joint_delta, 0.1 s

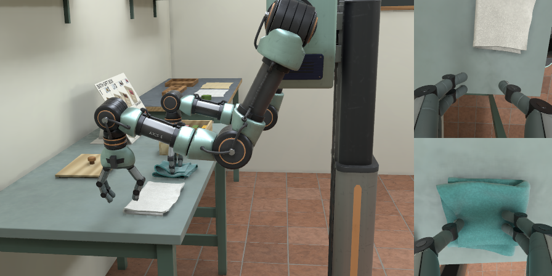R joints 9 4 94 4 -103 90, 468 -259 27, 0 0 -100, 1 -100 0, 60, tips 0 -39 146, 12 38 147, -12 38 146. L joints 19 0 91 11 -110 4, 512 198 85, -1 -17 -98, -100 -1 1, 50, tips 0 34 146, 12 -33 147, -12 -33 147. Torso joints 800. Base. Camera 83 1461 563, 15 -96 -24, -99 -15 -2

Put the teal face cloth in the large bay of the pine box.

R500499492501507500501t500499500i500501500m500500500 L501500498499500500499t500501500i500500500m500500500 B500500500
